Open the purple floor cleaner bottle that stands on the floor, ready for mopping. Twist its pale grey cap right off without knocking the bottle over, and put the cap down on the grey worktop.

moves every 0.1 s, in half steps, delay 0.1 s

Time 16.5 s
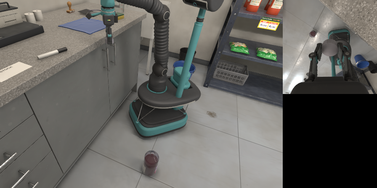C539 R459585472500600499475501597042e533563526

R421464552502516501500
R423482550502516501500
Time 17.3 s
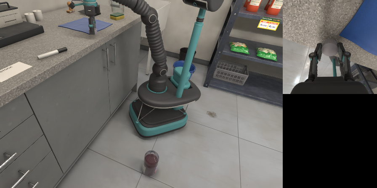C539 R435583489500600500493500600042e515567522

hold
hold
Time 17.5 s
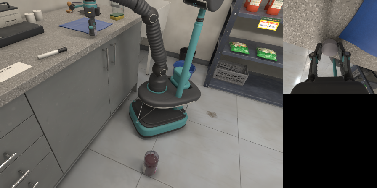C539 R435585489500600500494500600042e516567523

hold
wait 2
R501504496
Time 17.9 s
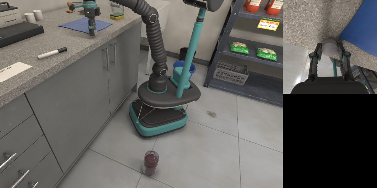C539 R435585489500600500494500600042e516567523

R501506493
R501506493
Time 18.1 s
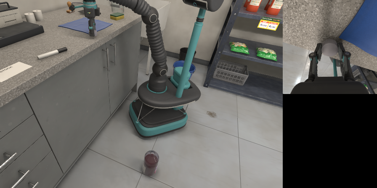C539 R435585488500600500494500600042e516567523

R502506494
R503508497
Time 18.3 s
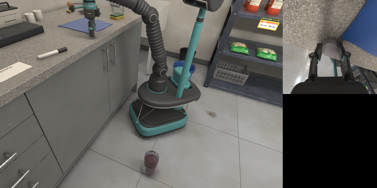C539 R435586488500600500494500600042e516567523

R501510498
R500510500
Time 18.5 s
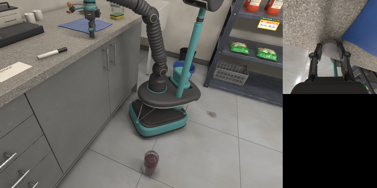C539 R435587487500600500494500600042e517567523

R500510500
R500500500
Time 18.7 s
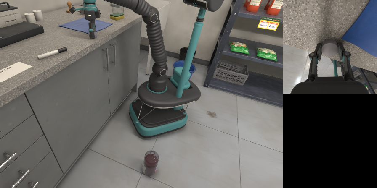C539 R435588487500600500494500600042e517566523

hold
hold
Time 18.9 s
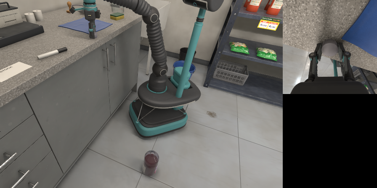C539 R435588487500600500494500600042e517566523

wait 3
R500500500500500500520
hold
hold
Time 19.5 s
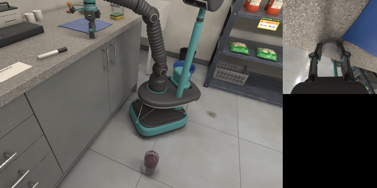C539 R435588487500600500494500600042e517566523

hold
hold
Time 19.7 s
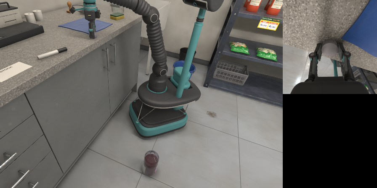C539 R435588487500600500494500600044e517566523

hold
R502498501
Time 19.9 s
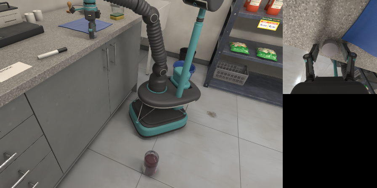C539 R435588487500600500494500600062e517566523

R500488503
R499478502500500500534
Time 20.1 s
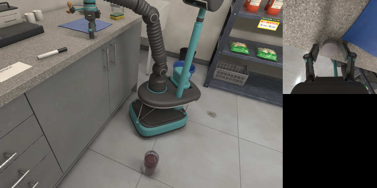C539 R435588487500600500494500600062e517566523

R499466502
R507460504
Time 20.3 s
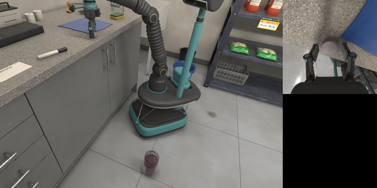C539 R435585488500600500494500600062e516567523

R528464513
R549472522
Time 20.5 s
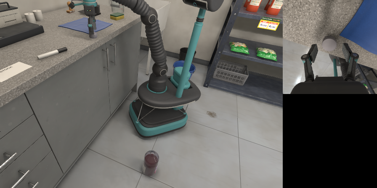C539 R436581488500600500494500600076e514567522

R558482527
R555492524
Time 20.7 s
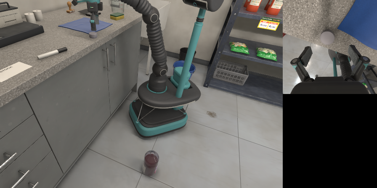C539 R441578490500600500494500600096e519566524

R544498518
R533500514
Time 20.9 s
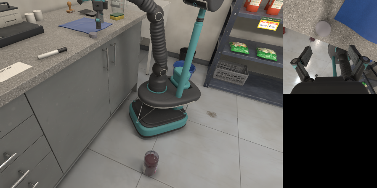C539 R447577493500600500494500600096e525564527

R518500507
hold
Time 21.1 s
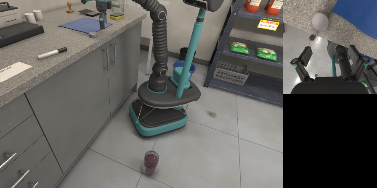C539 R450577494500600500494500600096e529563529

hold
hold
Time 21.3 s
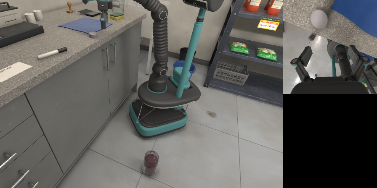C539 R451577495500600500494500600096e530563529

hold
hold
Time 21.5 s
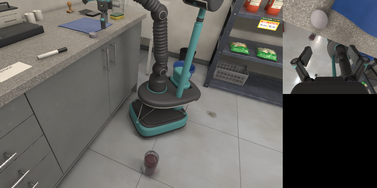C539 R451577495500600500494500600096e530563529

hold
hold
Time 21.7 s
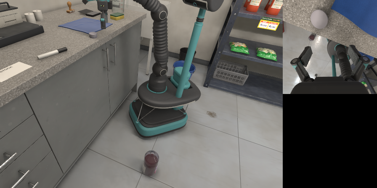C539 R451577495500600500494500600096e530563529

hold
hold
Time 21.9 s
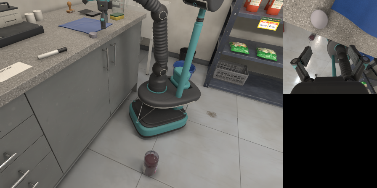C539 R451577495500600500494500600096e530563529

hold
